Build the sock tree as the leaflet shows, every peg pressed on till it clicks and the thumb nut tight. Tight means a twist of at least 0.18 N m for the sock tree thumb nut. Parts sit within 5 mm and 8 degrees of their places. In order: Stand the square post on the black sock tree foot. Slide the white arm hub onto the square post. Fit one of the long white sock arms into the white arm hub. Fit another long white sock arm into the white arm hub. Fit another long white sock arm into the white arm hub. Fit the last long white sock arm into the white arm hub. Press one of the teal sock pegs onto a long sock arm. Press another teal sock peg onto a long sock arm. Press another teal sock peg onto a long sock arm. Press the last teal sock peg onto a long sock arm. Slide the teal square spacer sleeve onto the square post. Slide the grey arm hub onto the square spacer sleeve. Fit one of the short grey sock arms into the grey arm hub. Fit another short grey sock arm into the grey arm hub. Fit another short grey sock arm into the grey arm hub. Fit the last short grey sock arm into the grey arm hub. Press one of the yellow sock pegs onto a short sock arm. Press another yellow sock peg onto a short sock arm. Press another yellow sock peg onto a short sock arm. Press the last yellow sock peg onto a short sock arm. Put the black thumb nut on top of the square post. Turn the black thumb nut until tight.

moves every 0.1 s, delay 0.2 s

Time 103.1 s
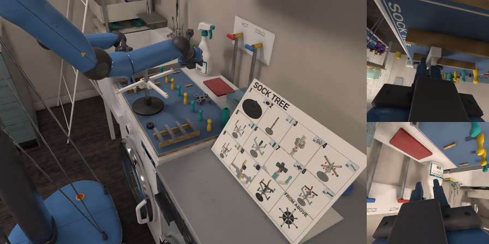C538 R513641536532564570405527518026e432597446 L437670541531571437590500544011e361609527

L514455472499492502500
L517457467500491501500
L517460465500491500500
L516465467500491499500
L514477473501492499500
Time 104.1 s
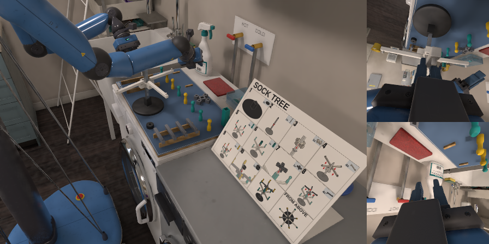C538 R513641536532564570405527518026e432597446 L450637516544574448576500565011e353611516

L499502500
hold
hold
L499502500499499499500
L499504500
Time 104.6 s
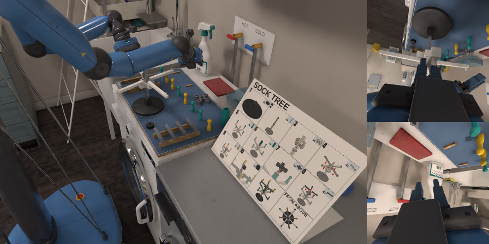C538 R513641536532564570405527518026e432597446 L450639517544574448576500565011e353611515

L499504500499500499500
L500504500
L500505500
L499505500
L499506500
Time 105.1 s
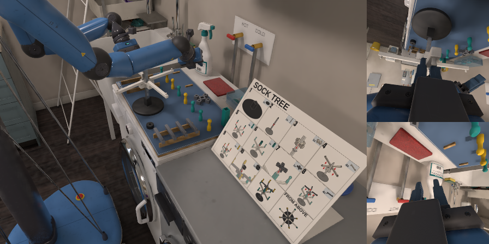C538 R513641536532564570405527518026e432597446 L450641517545572447576500565011e352611515

L500507500499500499500
L500507500
L499506500499500499500
hold
L500500500
